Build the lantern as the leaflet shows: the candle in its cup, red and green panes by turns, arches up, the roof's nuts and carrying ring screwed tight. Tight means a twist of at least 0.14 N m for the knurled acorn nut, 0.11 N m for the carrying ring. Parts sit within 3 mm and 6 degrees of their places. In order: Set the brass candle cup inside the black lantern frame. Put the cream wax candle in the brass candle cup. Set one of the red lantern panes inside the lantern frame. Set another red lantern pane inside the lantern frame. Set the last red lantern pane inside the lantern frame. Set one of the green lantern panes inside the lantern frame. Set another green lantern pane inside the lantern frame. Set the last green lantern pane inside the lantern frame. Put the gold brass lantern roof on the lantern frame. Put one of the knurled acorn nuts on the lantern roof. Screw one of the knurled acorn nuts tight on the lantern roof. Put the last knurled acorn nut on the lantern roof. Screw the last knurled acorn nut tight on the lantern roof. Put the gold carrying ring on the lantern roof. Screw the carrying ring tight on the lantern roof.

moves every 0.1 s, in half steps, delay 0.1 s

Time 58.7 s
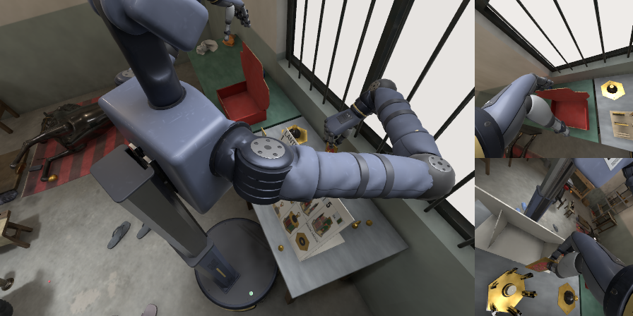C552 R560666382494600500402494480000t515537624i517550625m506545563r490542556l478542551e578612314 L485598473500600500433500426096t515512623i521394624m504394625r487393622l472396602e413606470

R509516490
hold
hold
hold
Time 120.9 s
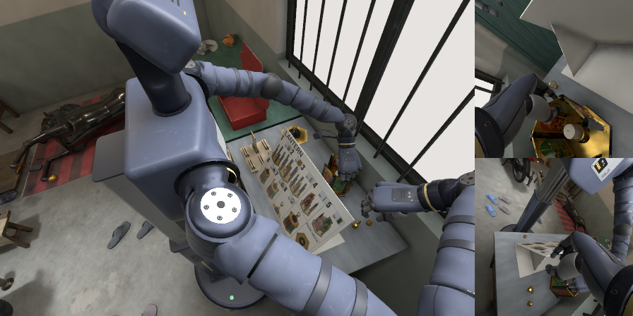C552 R567655311496600506407494536007t515531625i516562625m506543574r490540566l479539560e544606243 L573705369505599488504512599006t515469625i517439626m507457567r490459560l479460554e509631429

R489498502 L500482500m500499504r500500502
R481496502 L498466500l500500502
R477494504 L498460500m500500502r500500502l500500502
R476494505 L497464504m500500502r500500502
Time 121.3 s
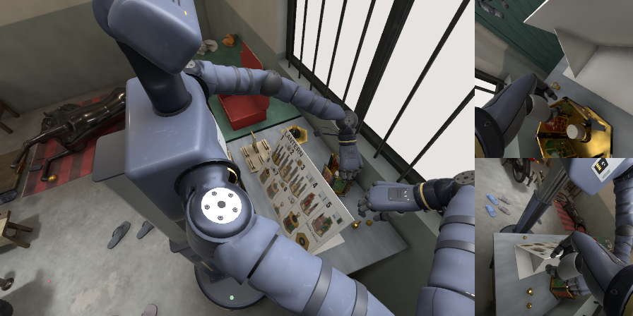C552 R564654311496600506407494536007t515531625i516562625m506543574r490540566l479539560e543606242 L573701369505599488504512599007t516469625i516438626m507456572r490459562l478461557e509630431

R485496503 L491468516500498500500r500500502l501500502
L481470533500496502500r500500502e482476547
L473458556500492502500
L464446570502490502500r500501501l500500501
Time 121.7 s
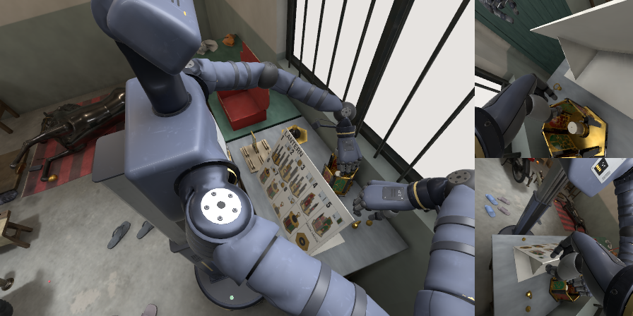C552 R562654312496600506407494536007t515531625i516562625m506543574r490540566l479539560e543606241 L571694374505599488502512599007t516469625i516438626m507456574r490459565l479461559e507625438

R498498502 L458440579502490502500m500500501r500501501
L458440579502492502500e444458575
L460436578502490502500e444454568
L460434578501490504500e441456562
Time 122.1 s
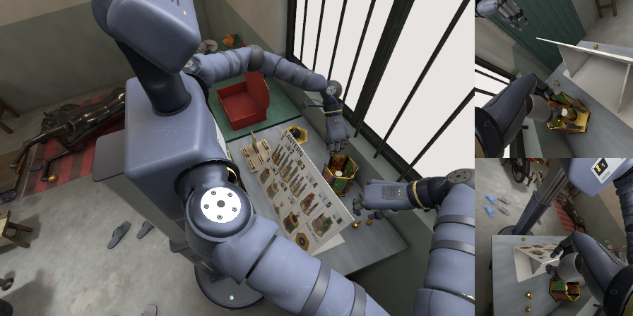C552 R561653312496600506407494536007t515531625i516562625m506543574r490540566l479539560e543606241 L562681391506599490494511599007t516469625i516438626m507456574r490460566l479461559e497617455

L458436577501490504500e436460556
L458436577502490502500e435460550
L458436575502492502500e436464542
L461436574502492502500e438464536
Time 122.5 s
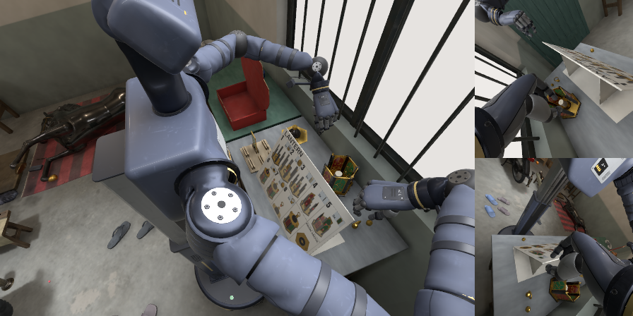C552 R562653312495600506407494536007t515531625i516562625m506543574r490540566l479539560e543606241 L553667408505600491486509599007t516469625i516438626m507456574r490460566l479461559e483608468

L458440575501490504500e436464532
L458442577501490504500
L460440578501490504500
L460438578502490502500
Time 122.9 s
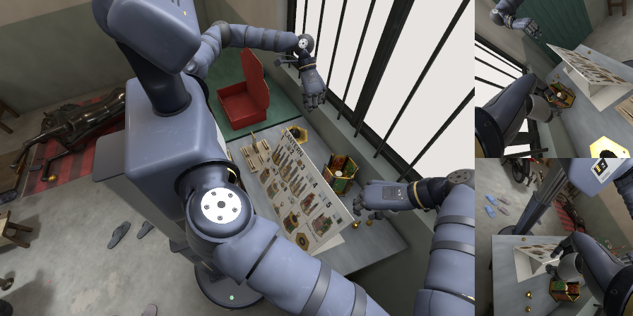C552 R562653312495600506407494536007t515531625i516562625m506543574r490540566l479539560e543606241 L544654424504600492479508597007t516469625i516438626m507456574r490460566l479461560e468601475

L461442574500490502500
L464446568500492502500
L473458554501494504500
L483470535502496502500
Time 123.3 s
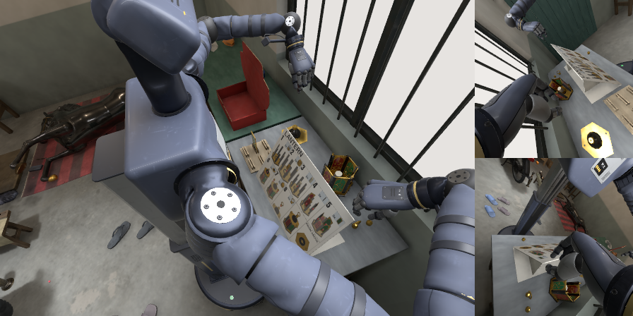C552 R561653312496600506407494536007t515531625i516562625m506543574r490540566l479539560e543606241 L537643438503600493473508596007t516469625i516438626m507456574r490460566l479461559e455596478

L493484517
hold
L500500500
L500500500
hold
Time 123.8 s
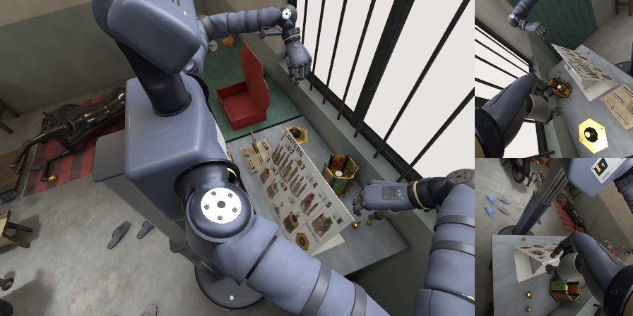C552 R562653312496600506407494536007t515531625i516562625m506543574r490540566l479539560e543606241 L535639443502600493471507596007t516469625i516438626m507456574r490460566l479461560e452595479

B500500507
B500500520
R500500502 B500500536
L497500505500498500500 B500500550
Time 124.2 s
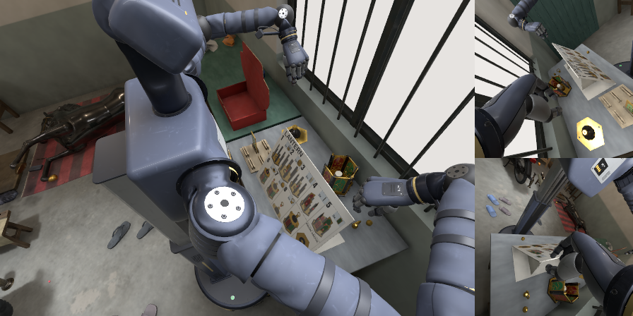C552 R563654316495600506406494532007t515531625i516562625m506543574r490540566l479539560e545606243 L531639445502600494468507594007t516469625i516438626m507456574r490460566l479461559e449595479

B500500560
B500500568
R499498502 B500500573
R500500500 L498500499 B500500575
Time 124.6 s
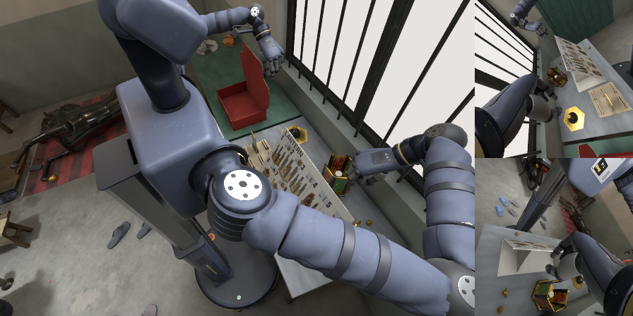C552 R564654339494600505401494514007t515531625i516562625m506543574r490540566l479539560e559606262 L509639461504600494450507586007t516469625i516438626m507456574r490460566l479461560e425595478

B500500573
L498500499 B500500569
B500500562
B500500551
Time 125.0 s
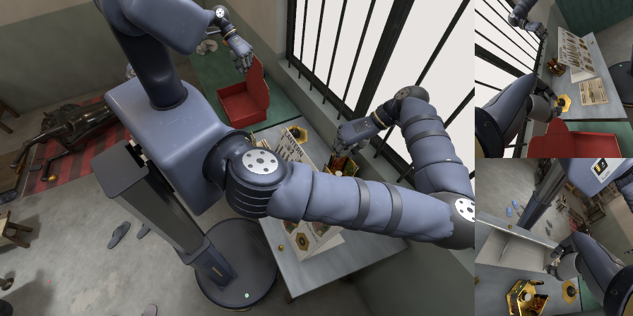C552 R561654364493600504400494493007t515531625i516562625m506543574r490540566l479539560e573606289 L482639472505600495433507574007t516469625i516438626m507456574r490460566l479461559e395595470

B500500539
L504498495 B500500525
R501500496 L505498497
R503500494
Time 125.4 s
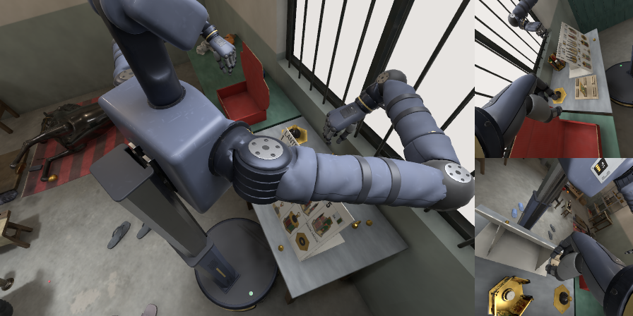C552 R558653376493600503402494483007t515531625i516562625m506543574r490540566l479539560e578606305 L468639475505600496426507567007t516469625i516438626m507456574r490460566l479461559e379595463

L504500498
hold
hold
hold
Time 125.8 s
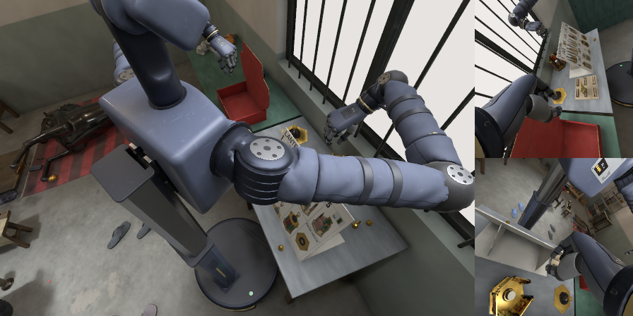C552 R558654375493600503402494483007t515531625i516562625m506543574r490540566l479539560e578606305 L469639474505600496426507567007t516469625i516438626m507456574r490460566l479461560e379595463

R479500508t499498500i499503500
R457502518
R435504530t500498500
R419508543
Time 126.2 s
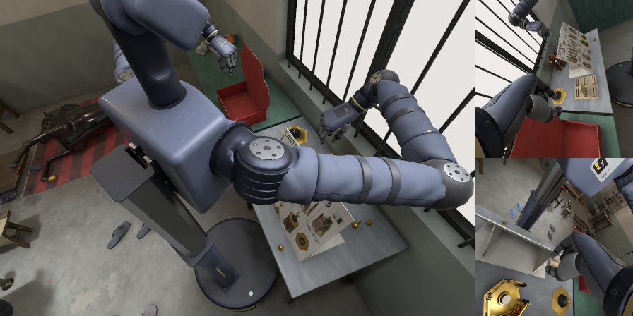C552 R554654377493600503402494483009t515530625i515564625m506543574r490540566l479539560e578607306 L469639474505600496426507567007t516469625i516438626m507456574r490460566l479461560e379595464

R411512551497498500500e497514560
R412516556e495514568
R417516560e490518574
R418520561500498500500e486520576
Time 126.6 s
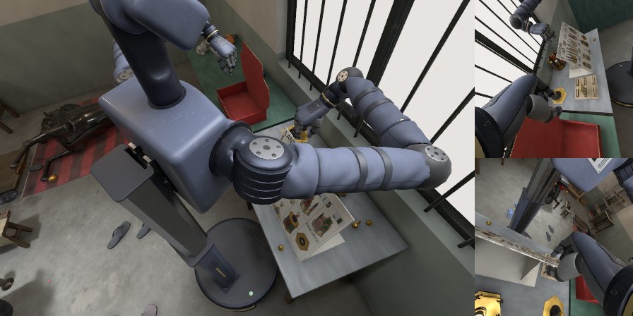C552 R534657389493600501402494482010t515529625i515565625m506543574r490540566l479539560e578610319 L469639474505600496426507567007t516469625i516438626m507456574r490460566l479461560e379595464

R421524564e479520583
R423528568500498500500e472522585
R427530572e465524587
R433534574499500501500e459522584
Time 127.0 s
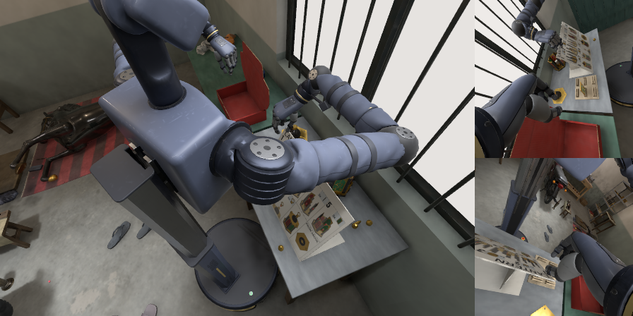C552 R517662403493600500402494481010t515529625i515565625m506543574r490540566l479539560e573614337 L469639474505600496426507567007t516469625i516438626m507456574r490460566l479461560e379595464

R439536574499500501500
R443540572500498500500
R446548569
R447554568
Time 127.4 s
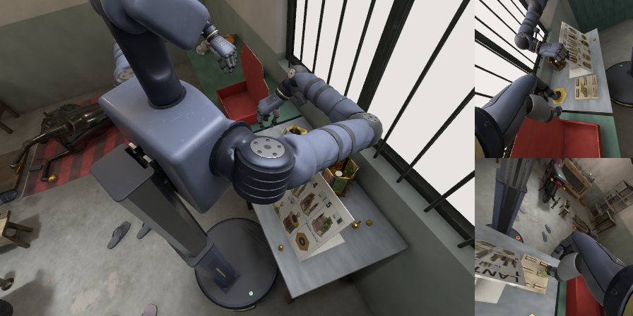C552 R504670419493600498402493480010t515529625i515565625m506543574r490540566l479539560e563619355 L469639474505600496426507567007t516469625i516438626m507456574r490460566l479461560e379595464

R451560569e434520567
R455566568500500500500
R463572559
R470574543
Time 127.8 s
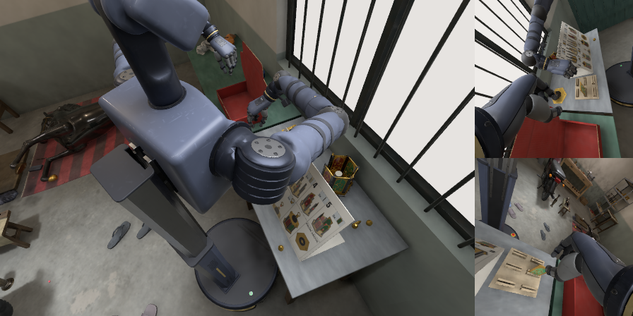C552 R494684434493600498402492480010t515529625i515565625m506543574r490540566l479539560e548624369 L469639474505600496426507567007t516469625i516438626m507456574r490460566l479461560e379595464

R482564526
R491548510
R497524503
R500508500
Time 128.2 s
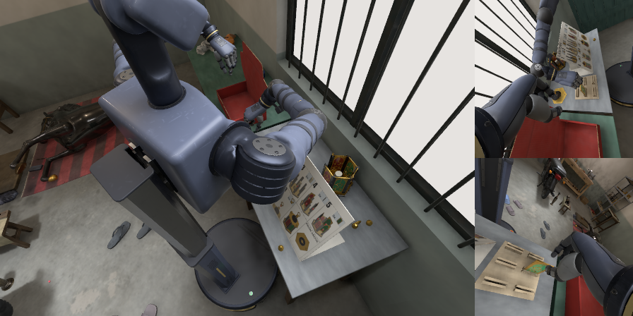C552 R490696439493600498402492480010t515529625i515565625m506544574r490540566l479539560e536630375 L468639475505600496426507567007t516469625i516438626m507456574r490460566l479461559e379595464

hold
hold
hold
R500512500
R499524501
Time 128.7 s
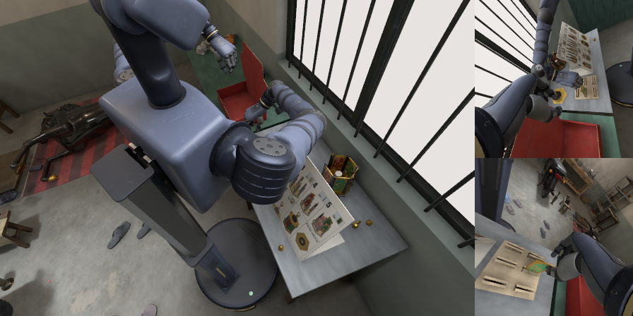C552 R490697439493600498402493480010t515529625i515565625m506543574r490540566l479539560e536630375 L469639474505600496426507567007t516469625i516438626m507456574r490460566l479461560e379595464

R497528500
R499526499
R499526499
R499524499501500499500t500505500i500497500
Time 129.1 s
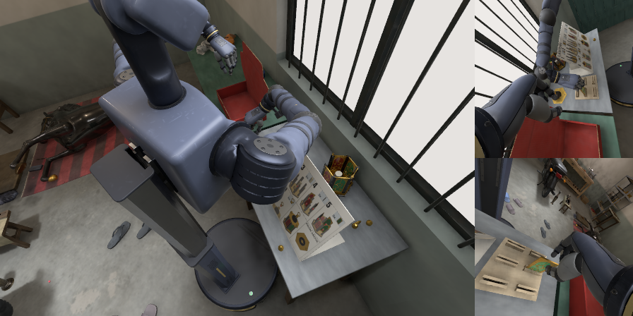C552 R490702439493600498402493480010t515529625i515565625m506544574r490540566l479539560e532633376 L469639474505600496426507567007t516469625i516438626m507456574r490460566l479461560e379595464

R499514499t500506500i501496500
R500506500t500506500
Rt500505500i501496500
Rt500505500i500496501
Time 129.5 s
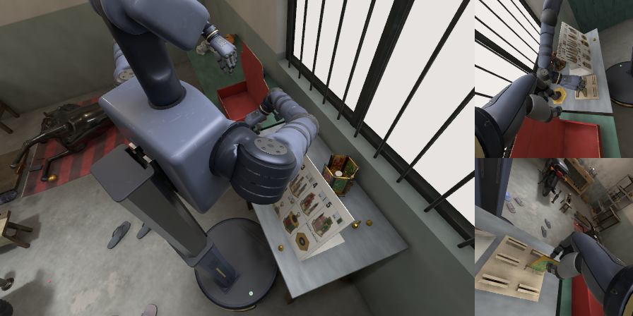C552 R489705439493600499402493480003t515535625i516561625m506543574r490540566l479539560e531634376 L469639474505600496426507567007t516469625i516438626m507456574r490460566l479461559e379595464

Rt500505500
Rt500505500i500494500
R500496500t500505499i501493499
R500482500i501494498m500500499l500500499
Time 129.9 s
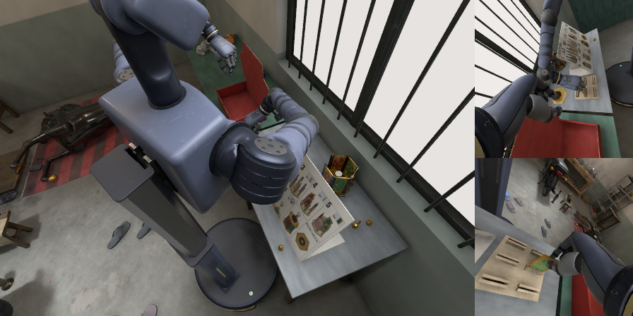C552 R489705439493600499402493480000t515540625i516556626m506543574r490540566l479539560e531634376 L469639474505600496426507567007t516469625i516438626m507456574r490460566l479461560e379595464

R500468500t501509497i502491497m500500497r500500498l500501498e518482500
R505460497t501513495i502488495r500500497l501500497e528478499
R517458493500504500500m500500497r500500497l501501497
R536460490499512501500m500500497r500500497
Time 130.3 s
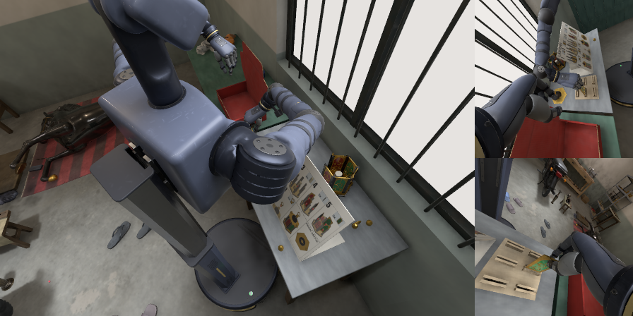C552 R490699439494600499402494480000t515541624i516554626m506544572r490540564l479539558e534631375 L469639475505600496426507567007t516469625i516438626m507456574r490460566l479461560e379595464

R559464486499520501500i502488496m500500497r500500497l501500498
R580466483499528501500m500500497r500500497l500500498
R592466481500534500500
R597464479500538500500m500500497r500500497l500500498e573482434
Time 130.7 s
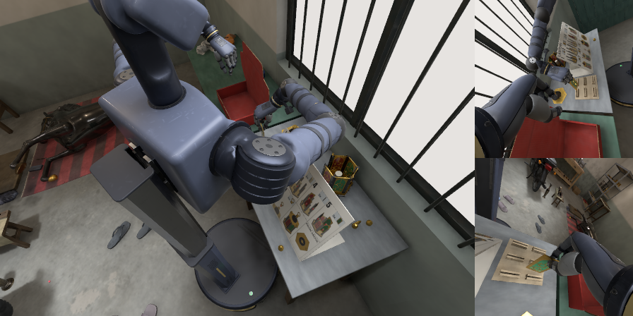C552 R504691436493600500400493497000t515541624i516554626m506544568r490540560l479540555e547629368 L469639475505600496426507567007t516469625i516438626m507456574r490460566l479461559e379595464

R595464478499540501500e569478430
R591466474499542501500m500500497r500501498l500501498e563480427
R586468470499544501500e557484419
R587466460500544500500e553482411
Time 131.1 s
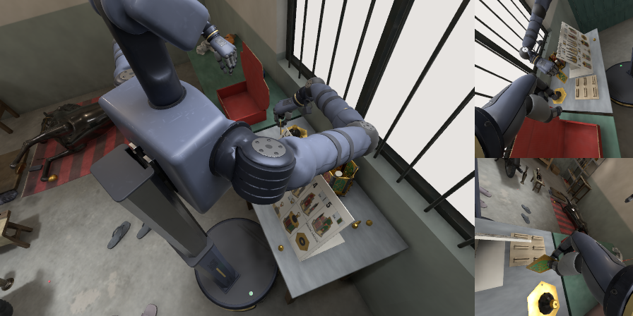C552 R524683431493600501404493527000t515541624i516554626m507544565r491541558l479540552e562625353 L469639474505600496426507567007t516469625i516438626m507456574r490460566l479461559e379595464

R587466452501542501500m500501498r499501499l500501499e549478404
R583466443501540501500e543476401
R576466437499538501500e536474400
R570466431499536501500r500501499e527474398
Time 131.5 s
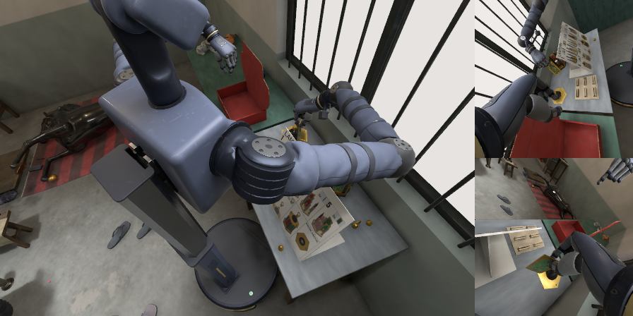C552 R542676420493600504417492555000t515541624i516554626m507545563r490542557l478541552e572620333 L469639474505600496426507567007t516469625i516438626m507456574r490460566l479461560e379595464

R567468428500532500500e519472398
R564470423500526500500e512470400
R558472420500518500500
R554478425500512500500
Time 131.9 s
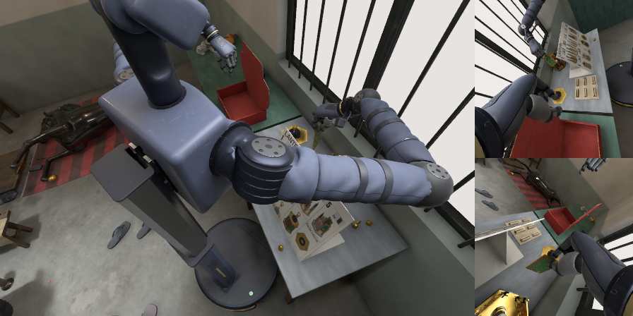C552 R556669404494600506431492572000t515541624i516554626m507545563r490542556l478542551e577614311 L469639474505600496426507567007t516469625i516438626m507456574r490460566l479461560e379595464

R548488435499506501500
R537502456
R526510475
R512510489
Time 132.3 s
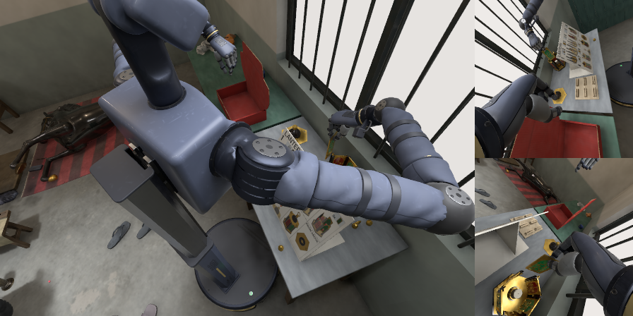C552 R565668392494600506434491575000t515541624i516554626m507545563r490542556l478542551e576611297 L469639474505600496426507567007t516469625i516438626m507456574r490460566l479461560e379595464

hold
R500500500
hold
hold
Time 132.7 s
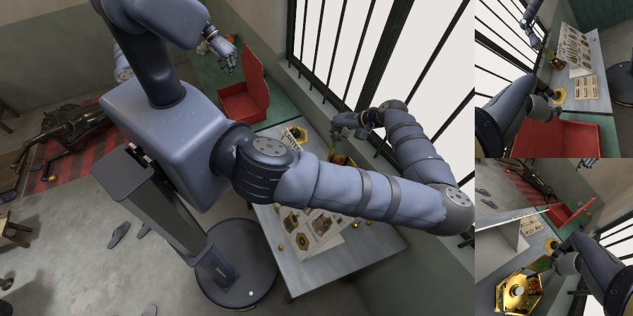C552 R566669392494600506434491575000t515541624i516554626m507545563r490542556l478542551e576611296 L469639474505600496426507567007t516469625i516438626m507456574r490460566l479461560e379595464

R501512499503500500500
R503524497504500501500t502512496r500501499
R503528497
R501522499503500500500
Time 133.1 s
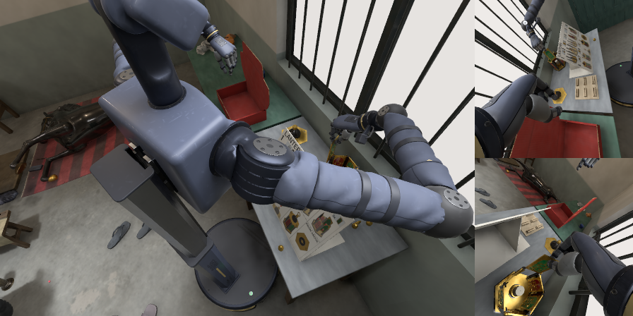C552 R567672391493599508434490574000t515541624i516554626m507545563r490543556l478542551e575612295 L469639474505600496426507567007t516469625i516438626m507456574r490460566l479461560e379595464

R499520499
R499516499
R499510499
hold
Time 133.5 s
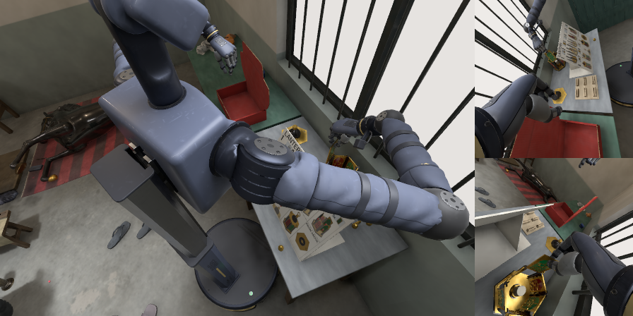C552 R566676391493599508434489574000t515541624i516554626m507545563r490543556l478542551e575614295 L469639474505600496426507567007t516469625i516438626m507456574r490460566l479461560e379595464

hold
hold
R500516500
R500536500500498500500
R500554500e496518510
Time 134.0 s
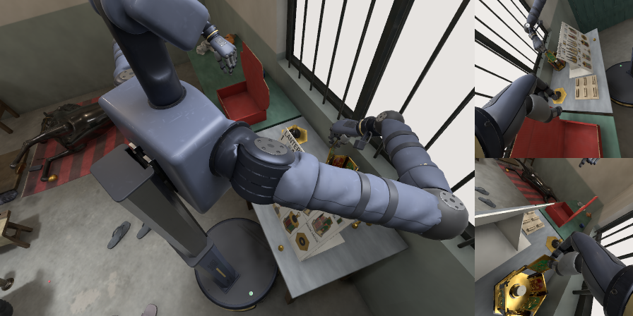C552 R566677391493599509434489574000t515541624i516554626m507545563r490543556l478542551e575615295 L469639474505600496426507567007t516469625i516438626m507456574r490460566l479461559e379595464

R500562500e495522512
R501572499503500500500e494528513
R501576499
R501566499
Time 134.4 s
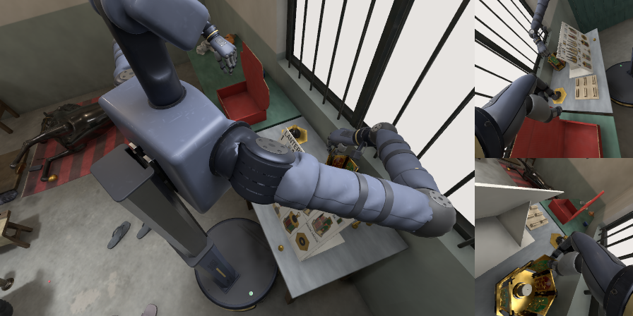C552 R567691391493599509433489574000t515541624i516554626m507545563r490543556l478542551e574620298 L469639474505600496426507567007t516469625i516438626m507456574r490460566l479461559e379595464

R500550497
R500536497
R501526499t502508497i501491497
Rt501503499i501497499
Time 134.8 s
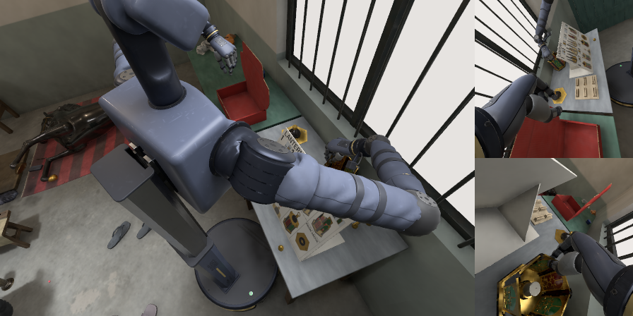C552 R567702391493599510433488574000t515542624i516554626m507545563r490543556l478542551e572626301 L469639475505600496426507567007t516469625i516438626m507456574r490460566l479461560e379595464

Rt500499500i500501500
R500498500t500498500i500502500
Rt500496500i499502500
Rt500495500i499503500
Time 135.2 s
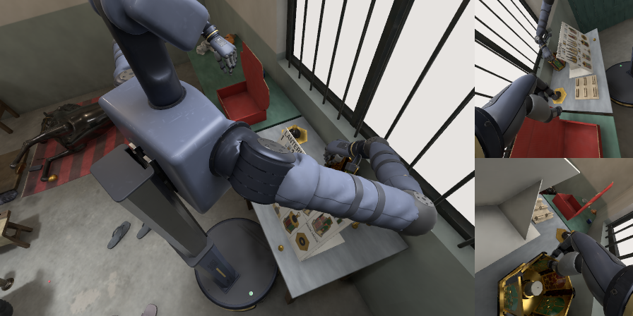C552 R567704391493599510433488574000t515540624i516557626m507545563r490543556l478542551e571627301 L469639474505600496426507567007t516469625i516438626m507456574r490460566l479461560e379595464

Rt500492500i499506499m500499505r500498504l500499502
Rm500499504l500498505
Ri500503499m500499508r500498507l500499504
Ri500501500
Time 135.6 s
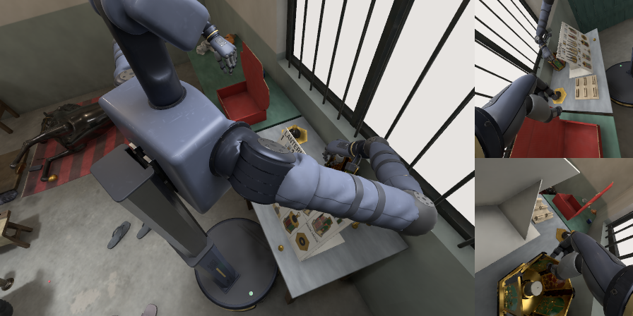C552 R567704391493599510433488574003t515534624i515560626m507544565r490542558l478541552e571626301 L469639474505600496426507567007t516469625i516438626m507456574r490460566l479461560e379595464

Rm500501504r500500504l501500502
Rm500500502r500500502
Rm499500502r500500502l500500502
Rr500500502l500500502
Rm500500502
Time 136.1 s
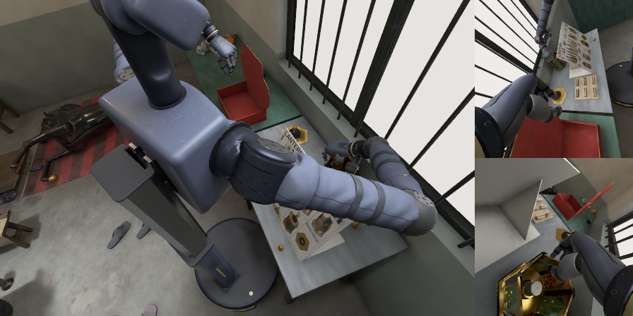C552 R567704391493599510433488574007t515532624i515563625m506543573r490540565l478540558e571626301 L469639474505600496426507567007t516469625i516438626m507456574r490460566l479461560e379595464

R499492501
R499476501l500499501
R499468501t500491500i500509500
R499468501t500482500i500517500
R495478514497504500500t500480500i500520500
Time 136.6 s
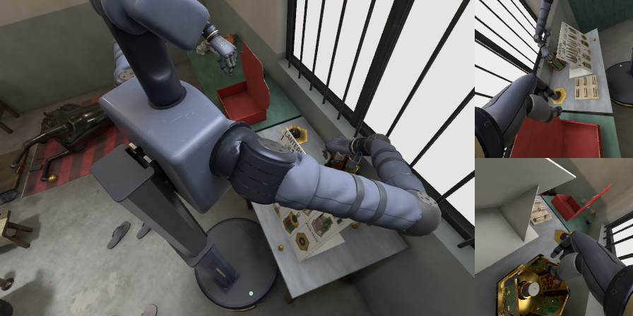C552 R567700391493599510433488574009t515530624i515564625m507543574r490540566l478539559e572625300 L469639474505600496426507567007t516469625i516438626m507456574r490460566l479461560e379595464

R488486535497508500500t500486500l501500500
R478492561499516499500e506496541
R472496582497524497500
R465496595496530496500
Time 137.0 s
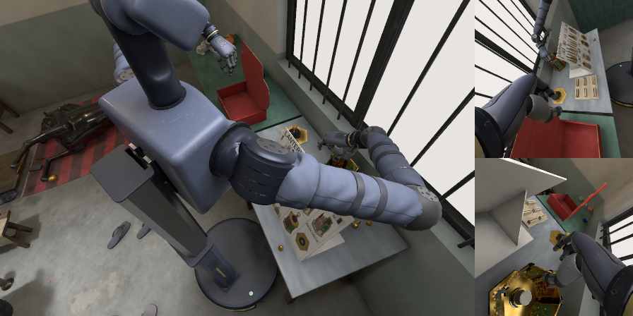C552 R564696398494599509438490578038t515510624i515584625m507543574r490540566l479539560e573624304 L469639474505600496426507567007t516469625i516438626m507456574r490460566l479461560e379595464

R463496598494534497500
R464494597494536497500
R465496595494538497500
R464500597496536496500
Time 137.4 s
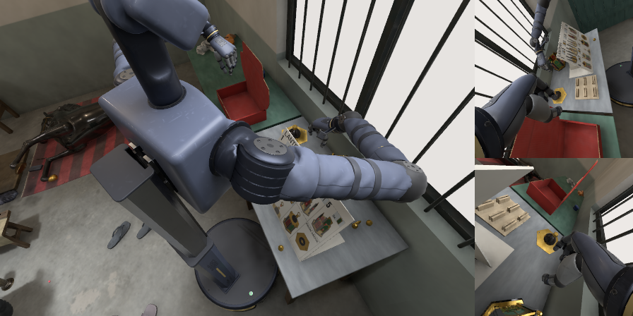C552 R557695419498600505458494591039t515509624i515584625m507543574r490540566l479539560e573623320 L469639474505600496426507567007t516469625i516438626m507456574r490460566l479461560e379595464

R464502597497534497500
R465506595496532499500e468508592
R467512594496528499500e458510594
R468520590497520500500
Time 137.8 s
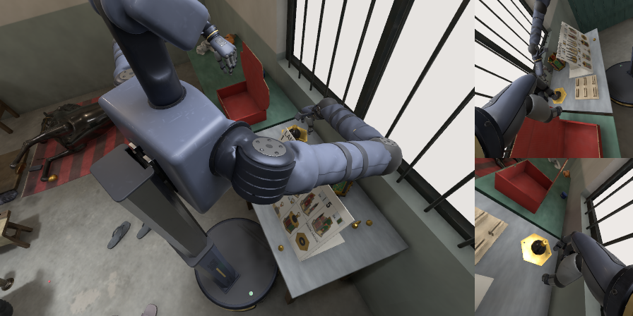C552 R550696439499600502482498598040t515509624i515584625m507543574r490540566l479539560e568624340 L469639474505600496426507567007t516469625i516438626m507456574r490460566l479461560e379595464

R470532581499514499500
R478540561
R486540536
R497530516
